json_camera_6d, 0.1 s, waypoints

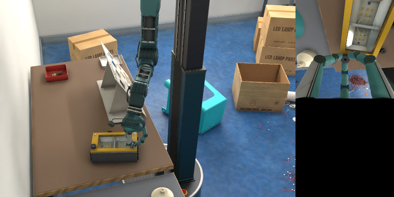R -59 192 1467, 0 81 58, 35 -55 76, 18, tips 0 -16 152, 16 9 151, -16 9 152. Base. Camera 1117, 0 -81 -58
{"arm": {"position": [-0.059, 0.192, 1.467], "rotation": [-0.938, -0.203, 0.280, 0.346, -0.546, 0.763], "gripper": 0.018, "thumb": [0.000, -0.016, 0.152], "index": [0.016, 0.009, 0.151], "middle": [-0.016, 0.009, 0.152]}, "base": [0.000, 0.000, 0.000]}

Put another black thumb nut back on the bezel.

{"arm": {"position": [-0.059, 0.197, 1.471], "rotation": [-0.938, -0.203, 0.280, 0.346, -0.545, 0.764], "gripper": 0.004, "thumb": [0.000, 0.003, 0.142], "index": [-0.006, -0.004, 0.137], "middle": [0.007, -0.004, 0.137]}, "base": [0.000, 0.000, 0.000]}
